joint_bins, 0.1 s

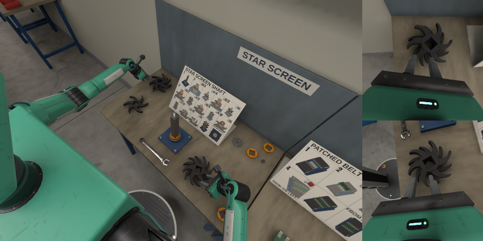R joints -8 38 -11 115 -114 76 -61, 411 -235 90, 9 59 -80, 99 -16 0, 34. L joints 40 32 -26 51 -121 53 -32, 787 441 88, 54 -23 -81, -37 -93 1, 34. Torso joints 778. Base. Camera 147 -255 956, 46 30 -83, 57 -82 2

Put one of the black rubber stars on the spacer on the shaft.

128 127 127 127 127 127 128 79 128 128 128 128 128 128 128 79 128 128 128 128
